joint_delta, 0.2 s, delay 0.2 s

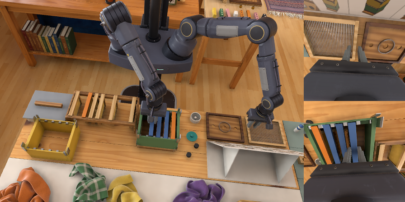R joints -28 61 1 82 -26 48 47, 485 48 141, 4 0 -100, 0 -100 0, 18. L joints 45 48 -3 77 -18 42 -34, 400 566 60, 0 0 -100, 0 -100 0, 21. Torso joints 568. Camera 1058 42 1122, -57 -1 -82, -9 99 6

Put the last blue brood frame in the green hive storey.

R512520508472510525484514 L500500500500500500500510
